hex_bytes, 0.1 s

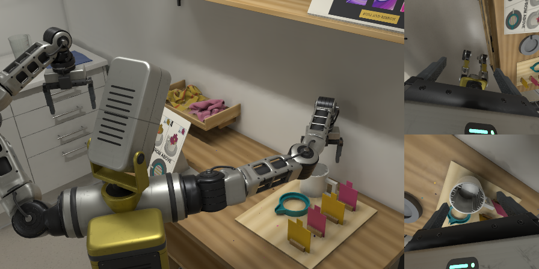R 373 881 1304, -1 100 0, 99 1 -14, 110. L -420 565 1171, 0 100 0, 98 0 18, 110. Base. Camera 1026, -3 50 86, 100 6 0

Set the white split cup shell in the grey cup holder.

80F80380D8017E5802000800800800800800800000800800800
